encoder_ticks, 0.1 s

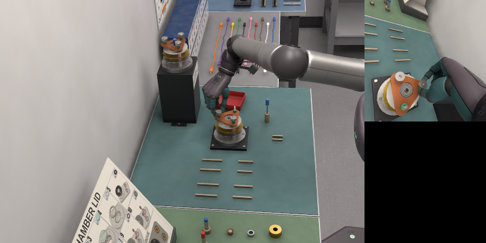R joints -22 70 -69 86 102 86 -115, 608 -51 124, 0 0 -100, 62 79 0, 7, tips 15 31 125, 16 62 126, 7 44 70, -10 42 62, -21 40 56. Torso joints 752. Base. Camera 308 1378 1180, 23 -77 -60, -97 -23 -8
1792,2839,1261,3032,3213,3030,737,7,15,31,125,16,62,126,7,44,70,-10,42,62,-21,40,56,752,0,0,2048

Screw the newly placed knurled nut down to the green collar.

1792,2839,1260,3032,3212,3029,737,13,17,27,125,15,66,126,7,44,70,-10,42,62,-21,40,55,752,0,0,2048
